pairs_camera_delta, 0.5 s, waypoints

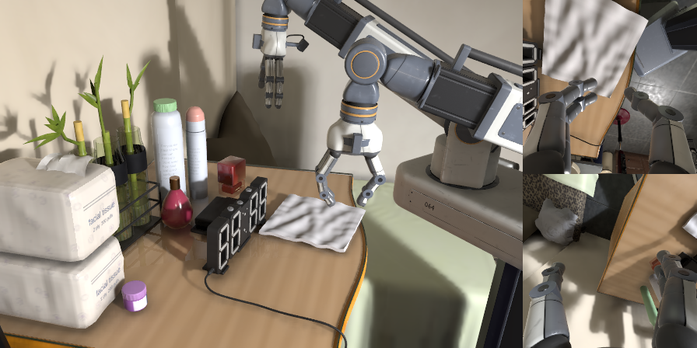R 14 -197 1144, -10 89 45, 18 46 -87, 126, tips 0 -75 146, 12 74 147, -12 74 147. L 152 41 860, -6 90 43, 100 8 -4, 38, tips 0 29 145, 12 -26 147, -12 -26 147. Camera 476, 1 -91 -41

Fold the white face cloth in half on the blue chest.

R: position x=+0 y=+0 z=+0 | L: position x=+16 y=+10 z=+35 rotation rx=-0.6 ry=+16.7 rz=+8.4 grip=+1 thumb thumb_x=+0 thumb_y=-1 thumb_z=+0 index index_x=+0 index_y=-2 index_z=+0 middle middle_x=+0 middle_y=-2 middle_z=+0
